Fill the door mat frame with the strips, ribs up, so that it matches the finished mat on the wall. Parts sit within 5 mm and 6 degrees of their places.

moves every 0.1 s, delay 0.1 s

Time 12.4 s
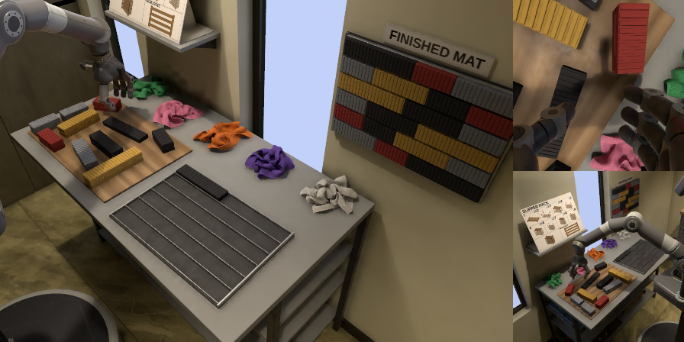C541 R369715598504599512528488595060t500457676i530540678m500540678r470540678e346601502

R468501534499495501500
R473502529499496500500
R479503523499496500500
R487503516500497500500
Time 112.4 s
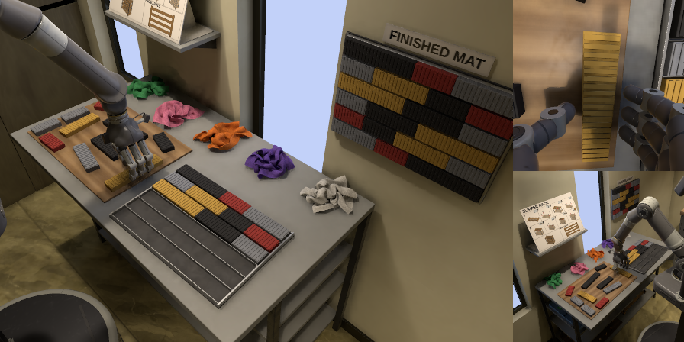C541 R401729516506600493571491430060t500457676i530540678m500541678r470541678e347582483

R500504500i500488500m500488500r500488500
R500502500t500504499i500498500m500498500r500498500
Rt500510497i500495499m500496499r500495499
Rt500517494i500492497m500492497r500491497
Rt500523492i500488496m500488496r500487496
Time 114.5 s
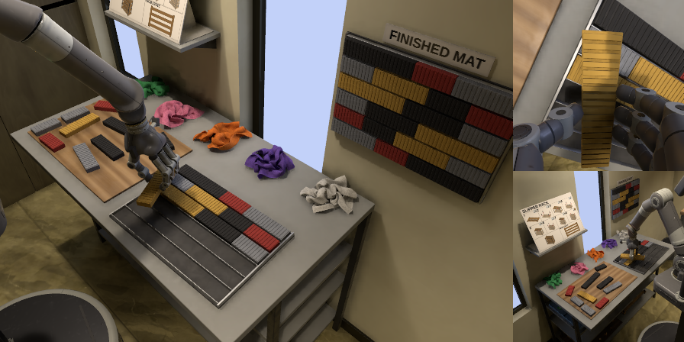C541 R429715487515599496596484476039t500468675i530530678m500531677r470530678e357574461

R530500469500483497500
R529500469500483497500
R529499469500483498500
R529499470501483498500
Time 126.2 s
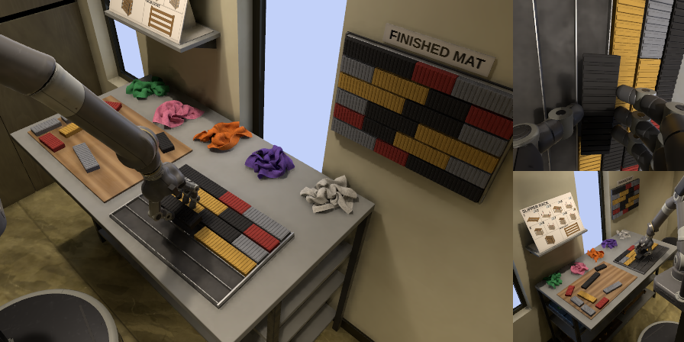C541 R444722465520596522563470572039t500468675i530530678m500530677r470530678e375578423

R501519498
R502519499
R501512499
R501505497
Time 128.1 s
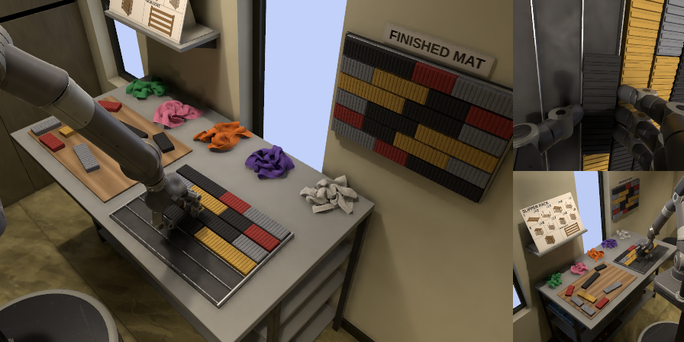C541 R445730464520595522563470572041t500467675i530532678m500532678r470531678e381583422

Rt500497500i500503500m500504500r500503500
R500501499t500492501i500508500m500508500r500508500
Ri500508500m500508500r500509500
Rt500494501i500505500m500505500r500506500
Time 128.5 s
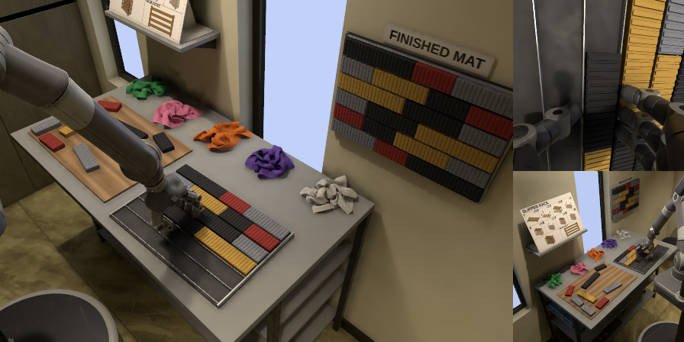C541 R445730463520596522563471572051t500463675i530537678m500537678r470537678e381583422

Rt500495500r500502500
R500498500t500497500i500498500m500498500r500497500
R499492500r500497500
R498484501t500500501i500498500
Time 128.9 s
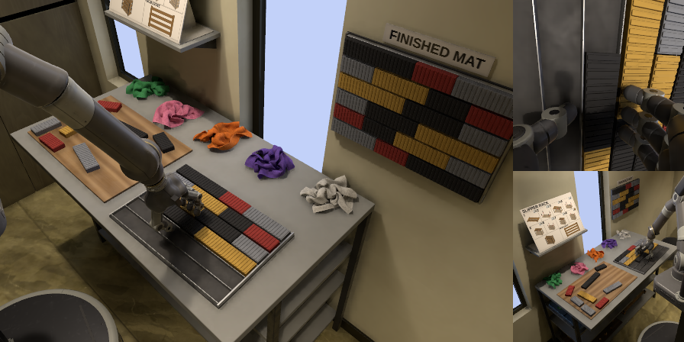C541 R445729463520596522563471572057t500459675i530540678m500540678r470540678e381583422

R495474504500497500500
R490468512499493501500t500501500m500499500
R479473524499490501500
R470483535499489501500
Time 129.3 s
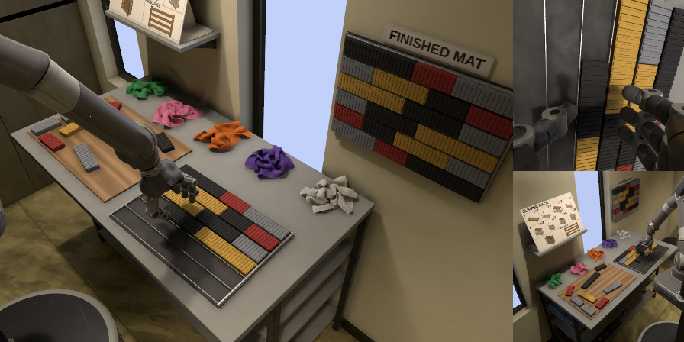C541 R442718467518596522557471577056t500459676i530539678m500539678r470538678e373577422

R465493539499488501500
R463499539498488502500
R464500539498488502500
R464500541499488501500
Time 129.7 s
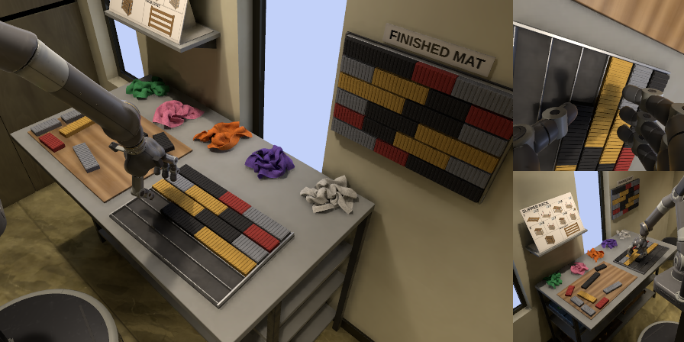C541 R426715484512597523543474587055t500460676i530539678m500538678r470538678e367572429

R464500542499488501500
R464500541499488501500
R464500541499488501500
R464500541498488500500e497501519
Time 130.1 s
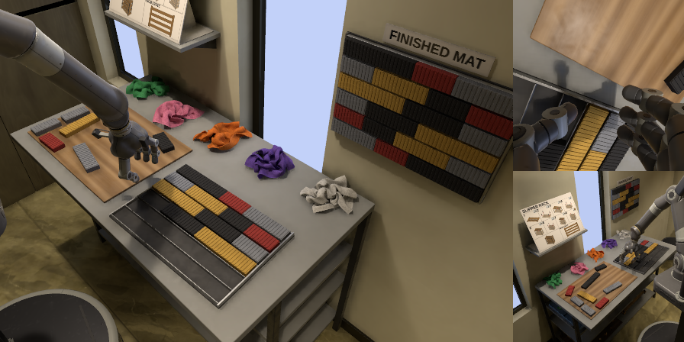C541 R410715503507597523526476594055t500460676i530539678m500538678r470538678e364571438

R464499540498488500500e497502519
R464499540499488501500e496502521
R464498540499488501500e496503522
R464498540499488500500
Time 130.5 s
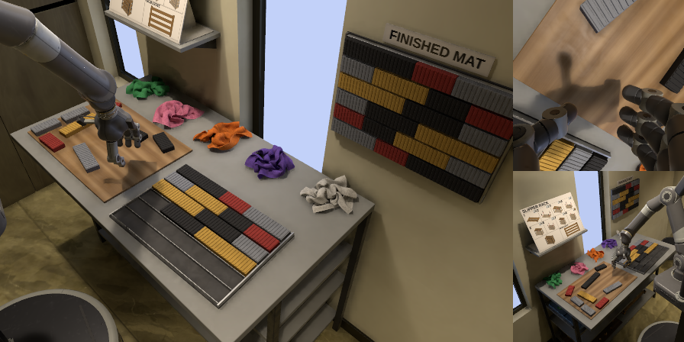C541 R393715521502598521508479597055t500460676i530539678m500538678r470538678e362572447

R465499541499488500500
R464500541499488500500
R463500541499488500500
R462500541498488500500
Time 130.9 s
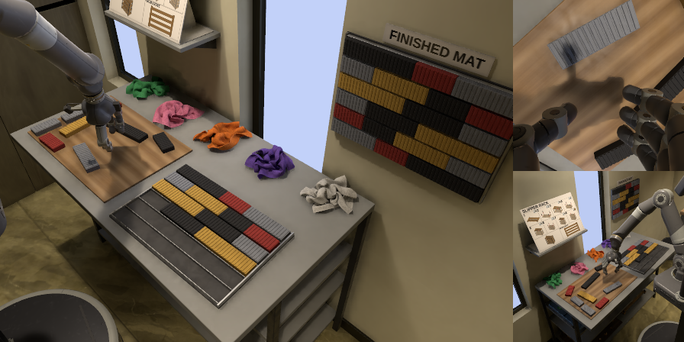C541 R377714539499598518490482598055t500460676i530539678m500538678r470538678e360574459

R463500541499488500500
R464500540499488500500
R463499539499488500500
R462499539499488499500
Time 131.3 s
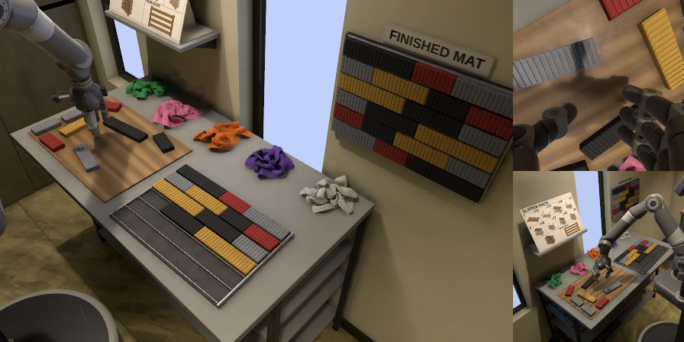C541 R361714557496599515472484595055t500460676i530539678m500538678r470538678e358580471

R462499539499488499500
R463499540499488500500
R464499540499488500500
R464501540499488499500
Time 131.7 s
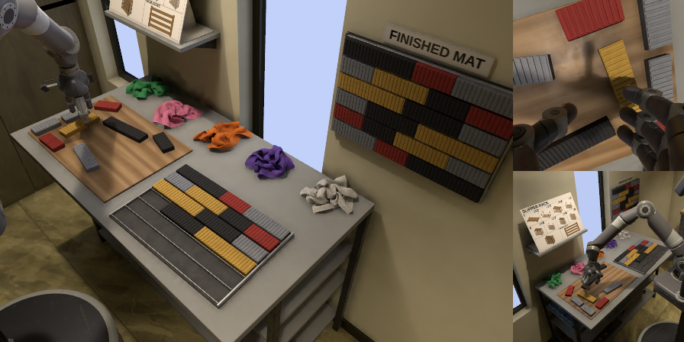C541 R344714575494599511454487588055t500460676i530539678m500538678r470538678e354587485

R463505540500488499500
R465509537500489499500
R471511532499489499500
R477511526500489499500
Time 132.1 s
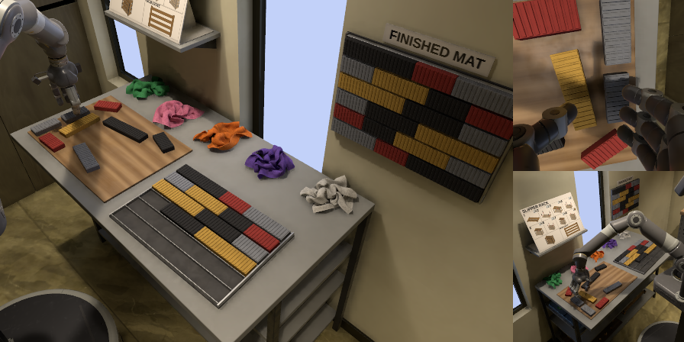C541 R328717592494599508439490579055t500460676i530539678m500538678r470538678e348598500

R485510518500492499500
R493507510500495499500
R497503504501497500500
hold
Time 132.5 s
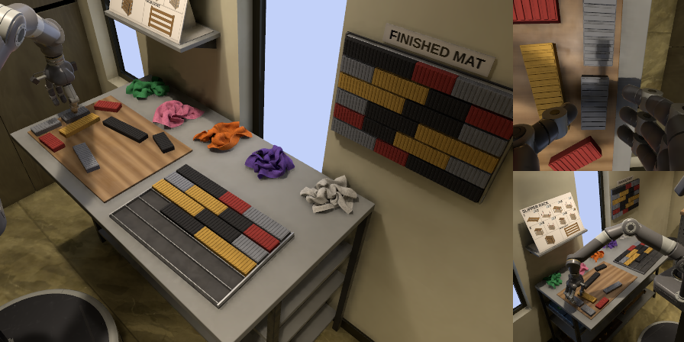C541 R323721599494600506430492571055t500460676i530539678m500538678r470538678e343607508

hold
hold
R500510500
R500519500
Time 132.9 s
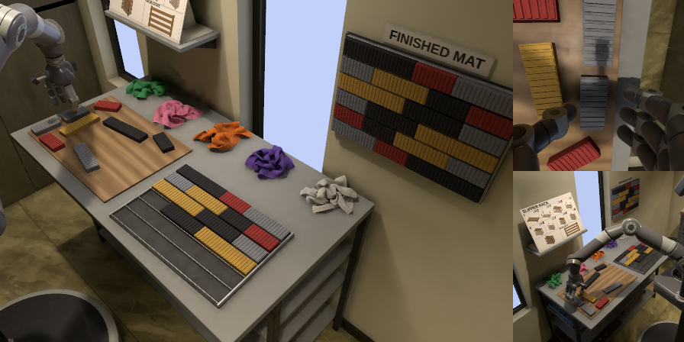C541 R322721599494600507430491571055t500460676i530539678m500538678r470538678e343607508

R500522500
R500518500t500504500i500496500m500496500r500496500
R500511499t500507500i500493500m500494500r500494500
R500505499t500506499i500497499m500497499r500497499
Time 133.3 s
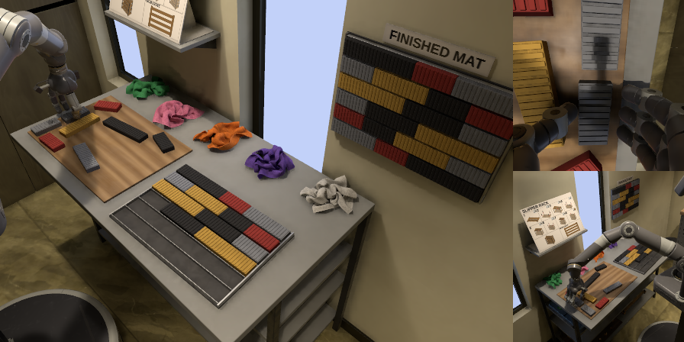C541 R322730599494600507430491571052t500461676i530537678m500537678r470536678e344612510

Rt500515497i500493499m500493499r500493499
Rt500522493i500488497m500488497r500488497
Rt500522493i500487497m500487497r500488497
Rt500521493i500486497m500487497r500487497
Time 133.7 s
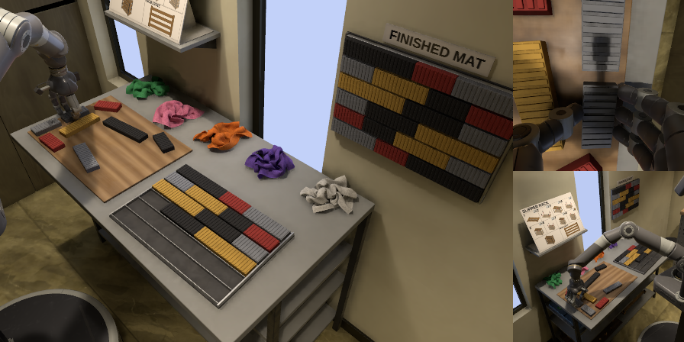C541 R322731599494600507430491571040t500469675i530532677m500532677r470531677e344612510

R500499500m500487497
R500494500
R501486499
R502476497
R506469493500501500500
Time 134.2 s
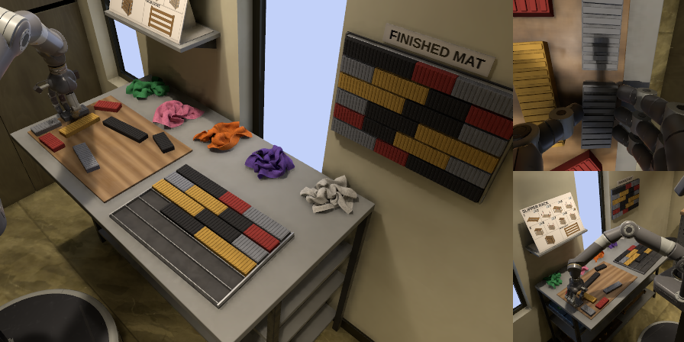C541 R322728599494600507430491571039t500469675i530532678m500531677r470531677e344611509

R516471482500504500500
R527477470500507501500
R533487464501511502500e522472468
R534496462501514502500e520475469
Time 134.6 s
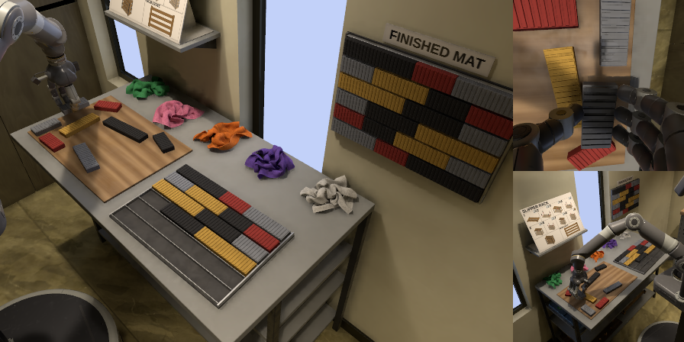C541 R329716591494600508434490575039t500469675i530531678m500531677r470531677e347599500

R534500461501515501500e515476470
R533499461501515501500
R534500460501514501500
R534501461501514501500
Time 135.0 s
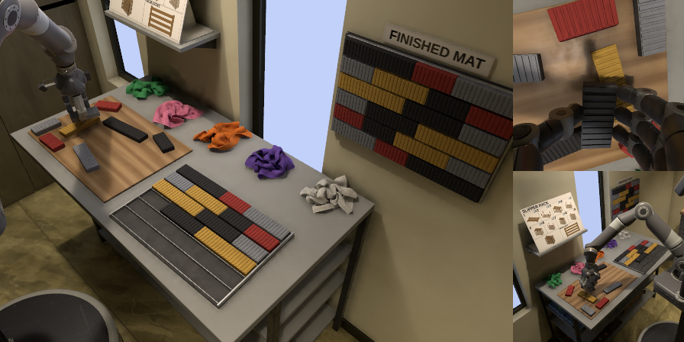C541 R344715574494599512453486587039t500469675i530531678m500531677r470531677e354588486

R533501461501515501500
R533500461502515501500
R533499461502515501500
R534499461501515501500
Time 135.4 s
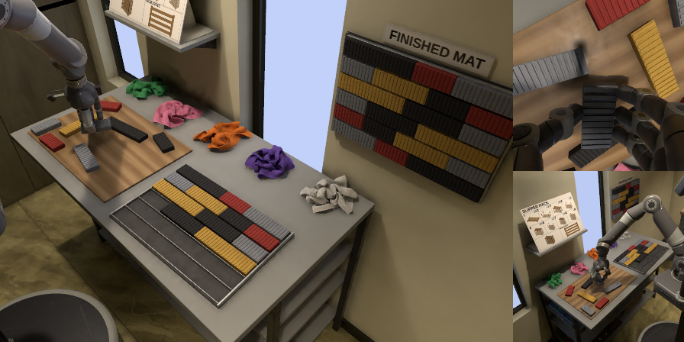C541 R359715557496599517474483595039t500469675i530531678m500531677r470531677e357580473

R533500462501514500500
R533500461501514500500
R533500460501515500500
R535500460502515500500
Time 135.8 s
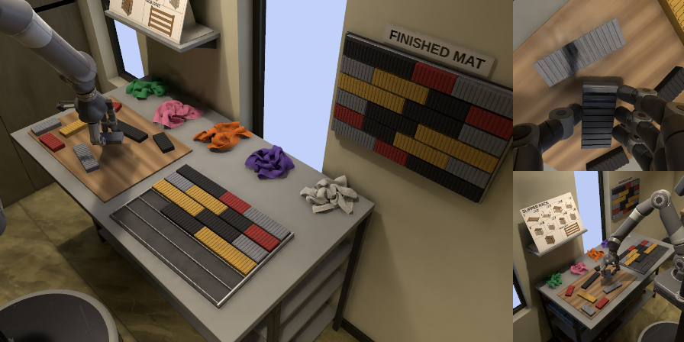C541 R374715539500598520497480598039t500469675i530531678m500531677r470531677e358574461

R535499460502514500500
R534499459501514499500
R533499460501515499500
R532500461502515500500
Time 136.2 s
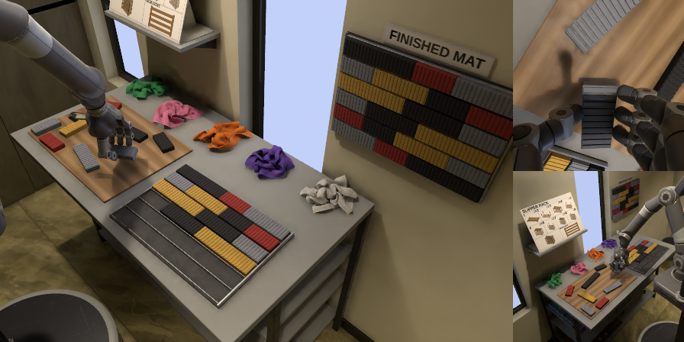C541 R390715521505597522519477596039t500469675i530531678m500531677r470531677e358571450

R532500461502515499500
R532502461501515499500
R532505463501515499500
R533509465501514499500
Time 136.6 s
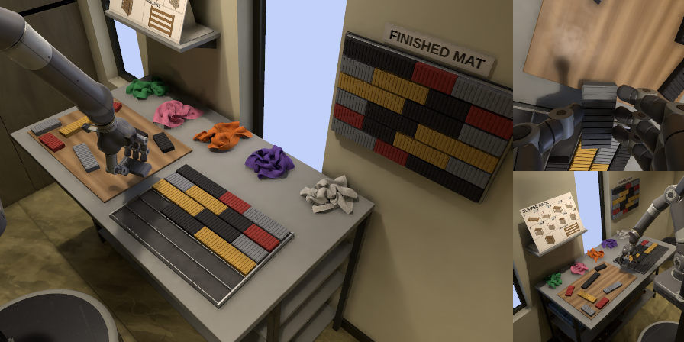C541 R404715504511597523540474588039t500469675i530531678m500531677r470531677e359569441

R528513469501514498500
R521514476501514498500
R513512484501511499500
R508509490501508499500
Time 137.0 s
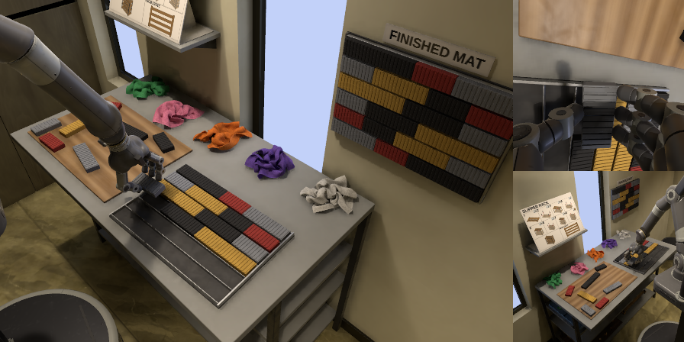C541 R417720490518596523558471576039t500469675i530531678m500531677r470531677e364571438

R504504495
hold
hold
hold
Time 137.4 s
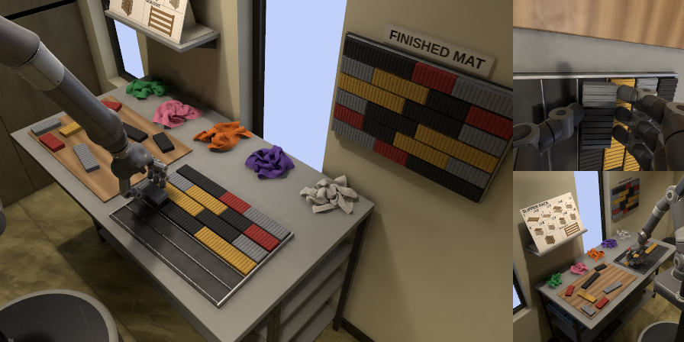C541 R419723487520595522563470572039t500469675i530531678m500531677r470531677e365572439

R501508500
R501516499
R502517498
R502514497
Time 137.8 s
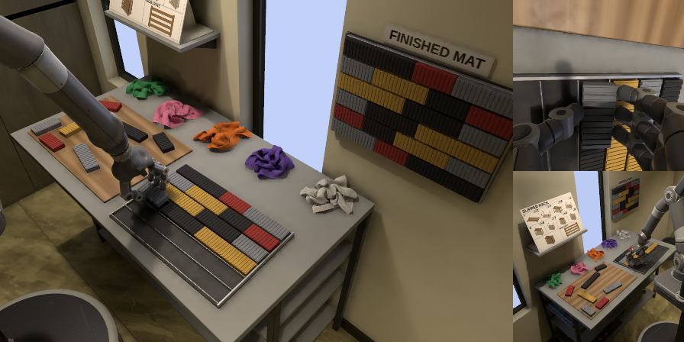C541 R419726487520596522563470572039t500469675i530531678m500531677r470531677e368574440

R500508497
R499503497
hold
hold
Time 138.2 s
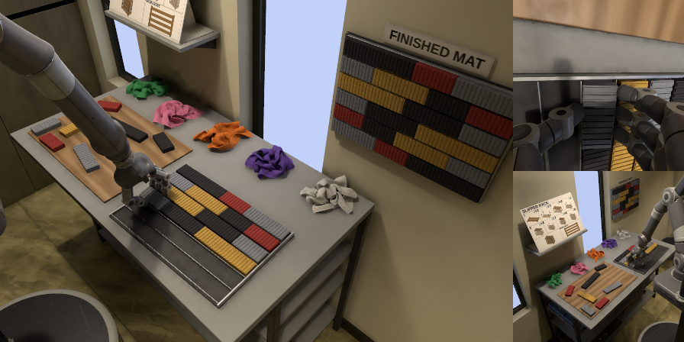C541 R420730486520595522563470572039t500469675i530531678m500531677r470531677e371576441

R500501499t500516496i500490498m500491498r500491498
Rt500505499i500497500m500497500r500497500
Rt500499500i500501500m500501500r500501500
Rt500498500i500502500m500502500r500502500
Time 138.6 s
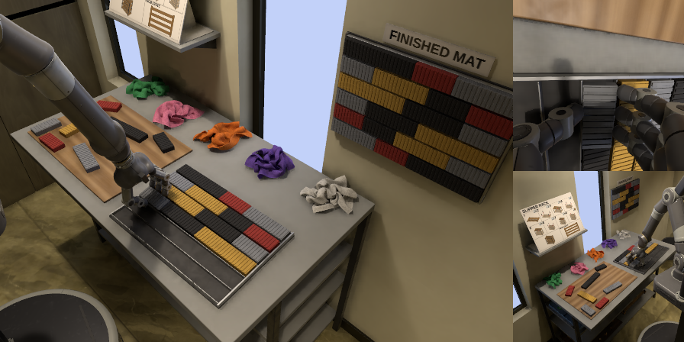C541 R420730486520595522563470572040t500468675i530532678m500532678r470532678e371576441

Rt500497500i500503500m500503500r500503500
Rt500496500i500504500m500504500r500504500
Rt500491500i500507500m500507500r500507500
Rt500488501
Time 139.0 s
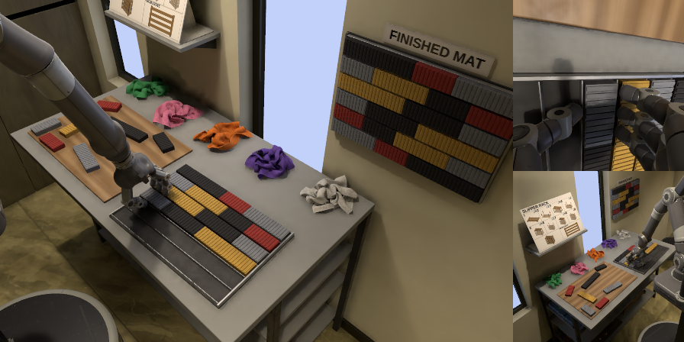C541 R420731486520595522563470572046t500466675i530536678m500536678r470535678e371576441

Rt500487501i500504500m500504500
R499498499t500488501
R499493499t500489501
R498484501500498500500t500491501
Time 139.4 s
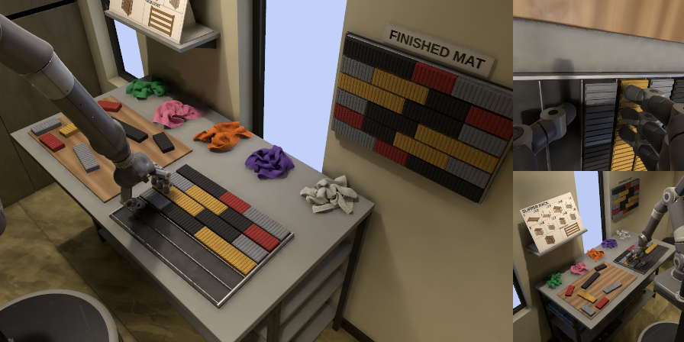C541 R419730486520596522563470572061t500456675i530540678m500540678r470540678e371576441

R495474505500495500500t500500501
R487470511499492501500t500504500
R476474520499489501500t500506500
R467482527499486501500
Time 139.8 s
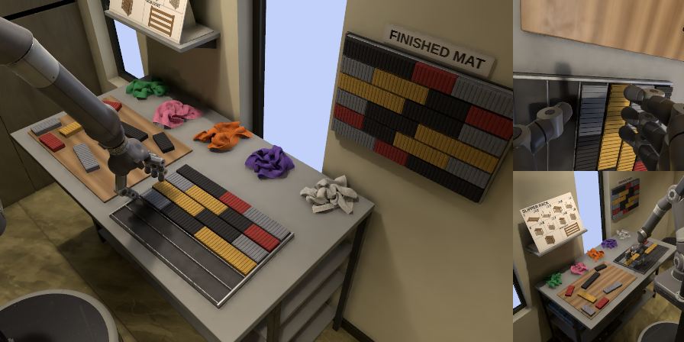C541 R415718489518596523556471577063t500454676i530540678m500540678r470540678e363571437

R462490531498486501500
R462496533498486502500
R461499533498486502500
R461500533498486501500
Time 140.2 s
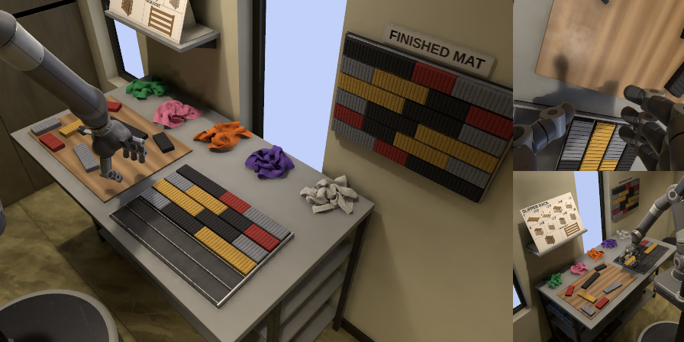C541 R398715503511597523539474589060t500457676i530540678m500540678r470540678e356568440

R460500533499486501500
R460501533499486501500
R462500532498486501500
R461499532498486501500
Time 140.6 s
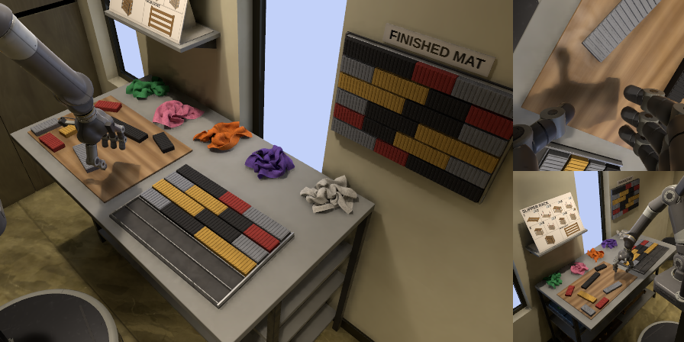C541 R380715518505597522519477596060t500457676i530540678m500540678r470540678e353568448

R459500532499486500500
R459500532499486500500
R459499533498486501500
R459500532498487501500
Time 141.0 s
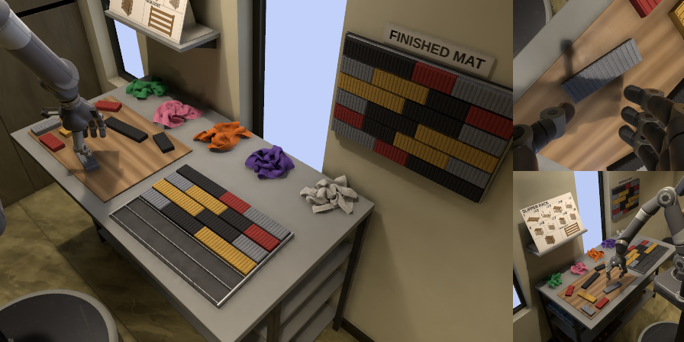C541 R362715533500598520497480598060t500457676i530540678m500540678r470540678e350569457

R460501532498487500500
R460500533499486500500
R461500534499486500500
R461501533499486499500
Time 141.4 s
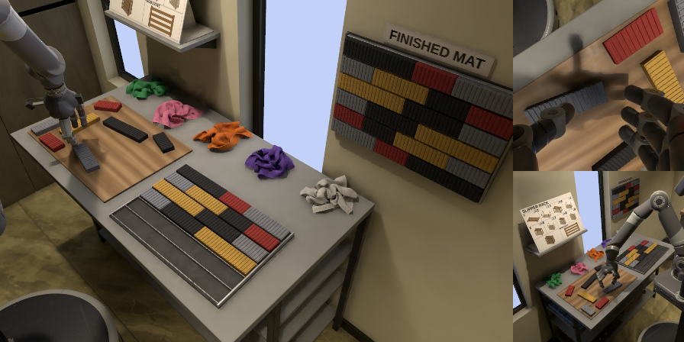C541 R344715547496599516477483596060t500457676i530540678m500540678r470540678e348573468

R460501533499486499500
R459500533498486500500
R460499532498486500500
R461500532499487499500
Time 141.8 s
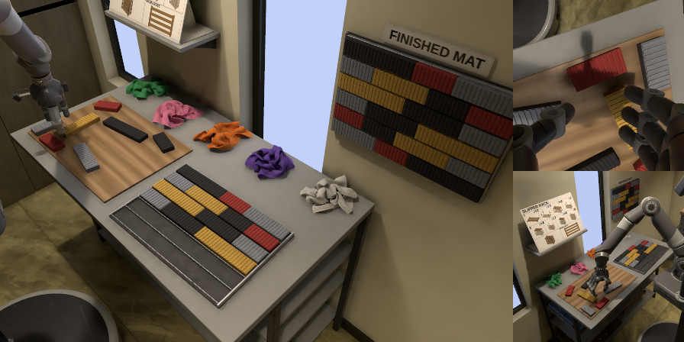C541 R326715562494599512456487589060t500457676i530540678m500540678r470540678e346579480

R460503532500487499500e491521529
R463508530499486499500
R470511525499487499500
R477512519500488499500
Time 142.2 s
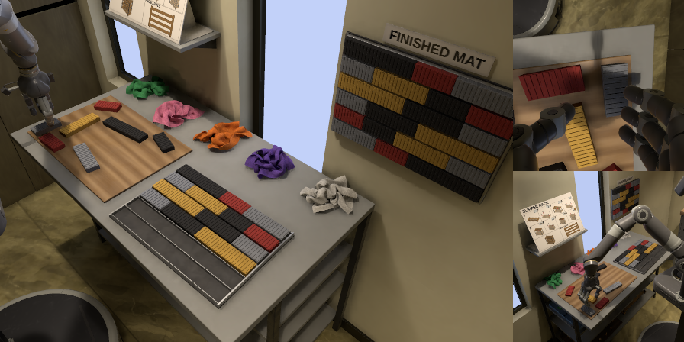C541 R310718576494599508438490578060t500457676i530541678m500540678r470540678e341589493

R485510512500491499500
R493506506500495500500
R497503502
R500500500501499500500
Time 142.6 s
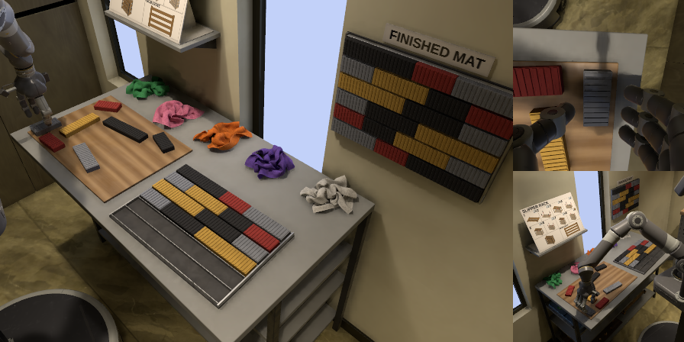C541 R304721580494600506430491570060t500457676i530541678m500540678r470540678e338596501

hold
hold
hold
R500508501
R499517501
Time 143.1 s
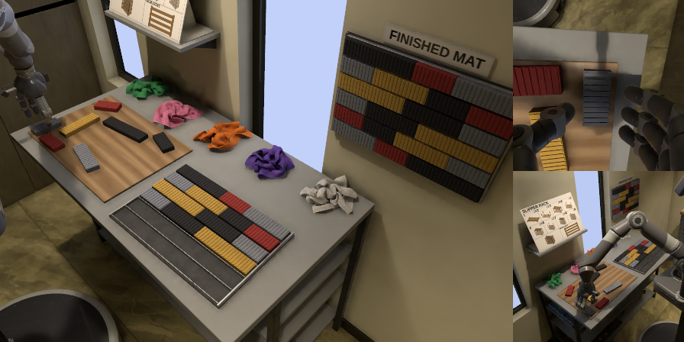C541 R304721580494600507429491570060t500457676i530541678m500540678r470540678e338595501

R499520501
R499517501t500504500i500496500m500496500r500496500
R500511500t500512500i500488500m500488500r500488500
R501506499t500512500
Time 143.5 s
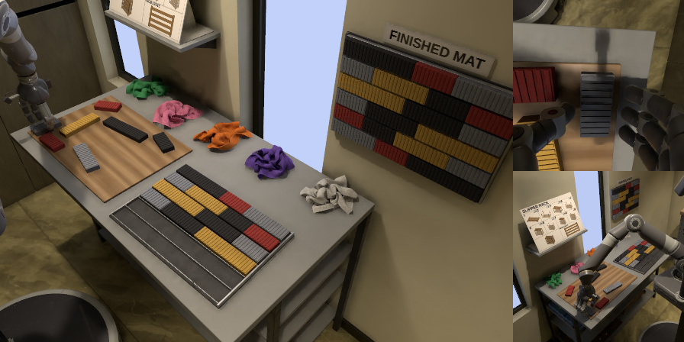C541 R303729581494600507429491570059t500457676i530540678m500540678r470540678e338600504

Rt500503500i500499500m500499500r500499500
R500500500t500509497i500497499m500497499r500497499
Rt500517495i500493498m500493498r500493498
Rt500525492i500486497m500486497r500487497
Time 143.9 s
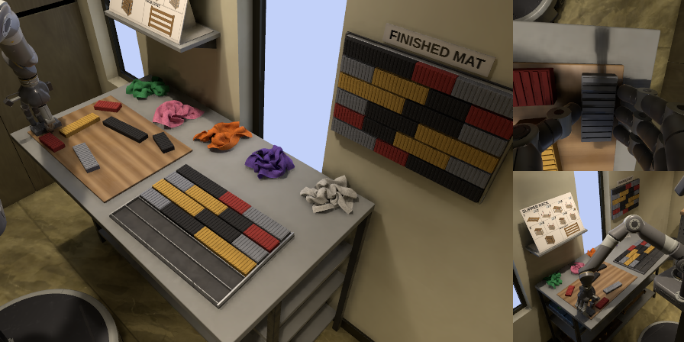C541 R304731581494600507429491570044t500466676i530533678m500533678r470533678e338600505

R500498500t500522493r500487497
R500493500t500522493i500487497m500486497r500487497
R501485499i500487497m500487497r500487497
R504475496
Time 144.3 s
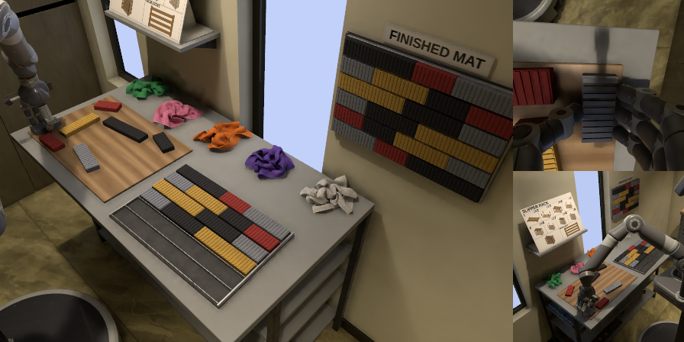C541 R304730581494600507429491570039t500469675i530531678m500531678r470531677e338600504

R509468492
R520471483500503501500
R531480471500505501500
R539489465500507501500
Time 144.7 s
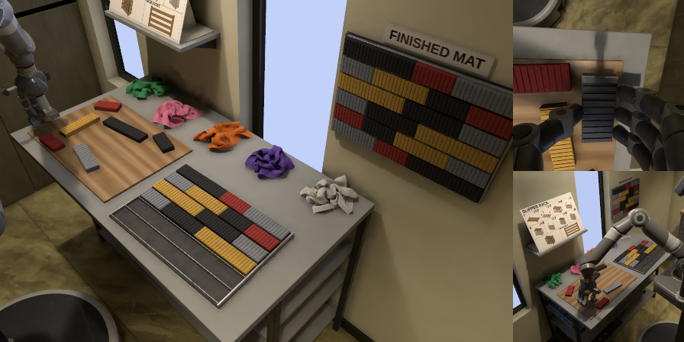C541 R308718577494600508430490571039t500468675i530531678m500531678r470531678e341591496

R540495463500509501500
R539500464500510501500
R539502464500510501500
R540501464500510501500
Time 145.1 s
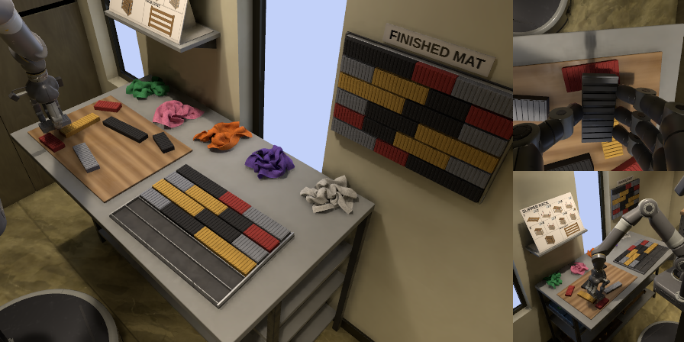C541 R325715561494599510440488579039t500468675i530531678m500531678r470531678e347581482

R540500464501510501500
R540499464501509500500
R540499463500509500500
R539499463500510501500
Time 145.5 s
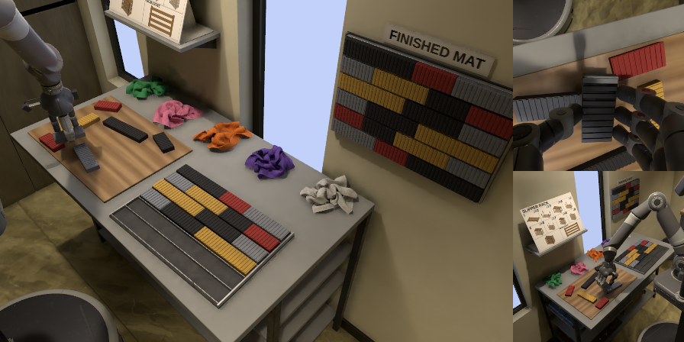C541 R343715545494599513453486587039t500468675i530531678m500531678r470531678e352575468

R538499464501510501500
R539500463501510500500
R539501463501509500500
R538501463501509500500
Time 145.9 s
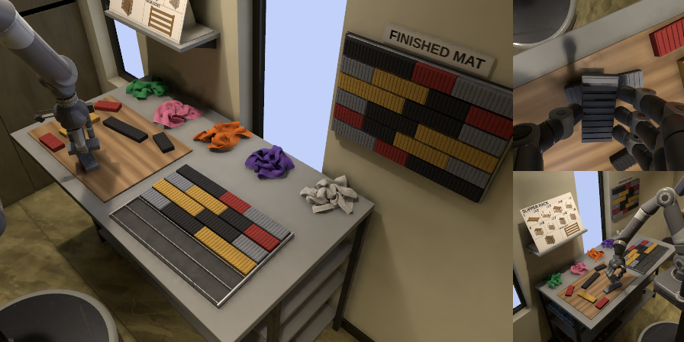C541 R360715528495599515467484593039t500468675i530531678m500531678r470531678e354570455

R538500464500510500500
R539500464500510500500
R539501463501510500500
R539500462501510500500
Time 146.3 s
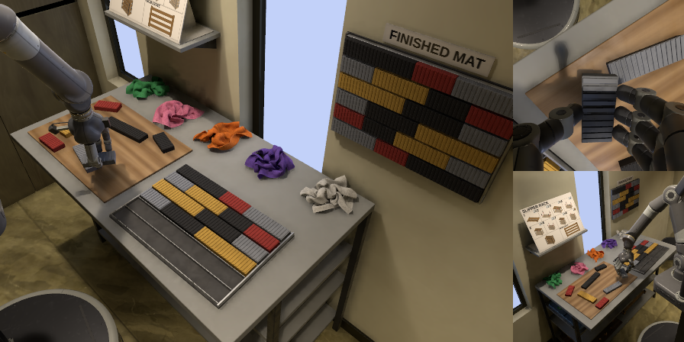C541 R378715512497598518481482597039t500468675i530531678m500531678r470531678e357569444

R539499463501510500500
R539499464501510500500
R540499464501509500500
R540499464501509500500
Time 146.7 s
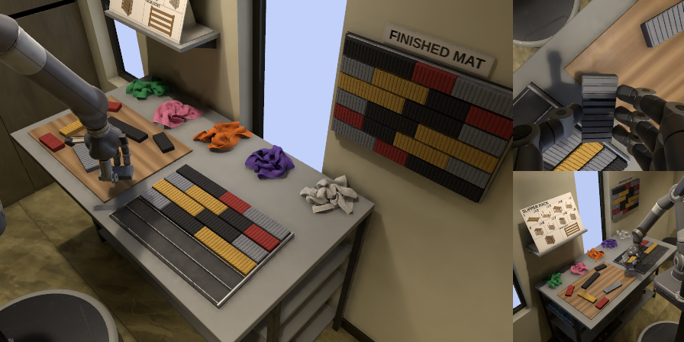C541 R395715495499598520497480598039t500468675i530531678m500531678r470531678e359569433

R539500464501510500500e509505477
R539500463501510499500e510506477
R540500463501510499500e509506479
R539500463501510500500e509507481
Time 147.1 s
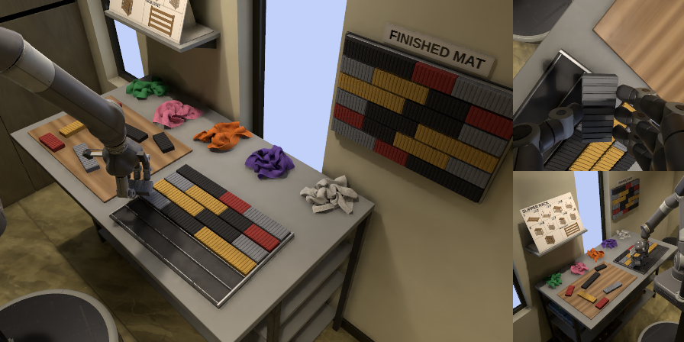C541 R413715479503597522511478597039t500468675i530531678m500531678r470531678e364571423

R539499462501510500500
R539499463501510499500
R538500464501510499500
R537500464501510499500
